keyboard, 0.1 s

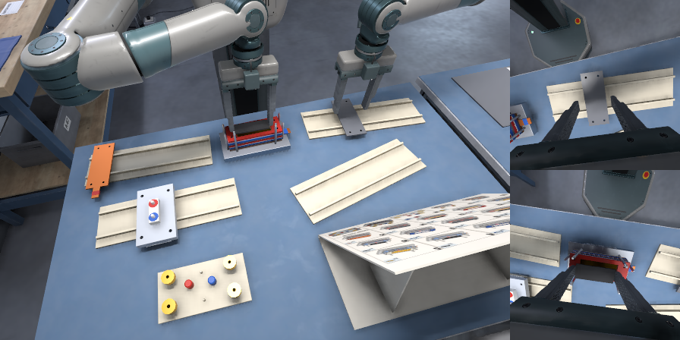R -38 514 507, -2 99 -15, 98 5 22, 93. L 248 546 591, 0 100 0, 99 0 14, 76. Base. Camera 603, -4 82 57, 100 5 0

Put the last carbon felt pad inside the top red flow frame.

R> d1 f2 w2 x6
